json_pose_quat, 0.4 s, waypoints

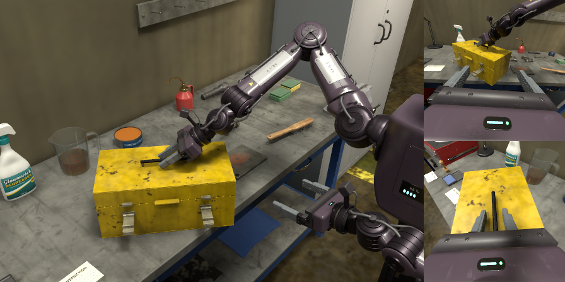R 408 -658 198, 63 -52 -57, -63 -77 0, 36. L 329 -259 247, -5 -99 -14, -100 5 0, 110. Camera 1019 107 904, -61 -57 -55, -68 73 0
{"right": {"position": [0.408, -0.658, 0.198], "rotation": [0.155, 0.835, -0.299, 0.435], "gripper": 0.036}, "left": {"position": [0.329, -0.259, 0.247], "rotation": [0.476, 0.518, -0.548, 0.453], "gripper": 0.110}}

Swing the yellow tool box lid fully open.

{"right": {"position": [0.408, -0.657, 0.197], "rotation": [0.157, 0.836, -0.298, 0.433], "gripper": 0.000}, "left": {"position": [0.329, -0.259, 0.248]}}
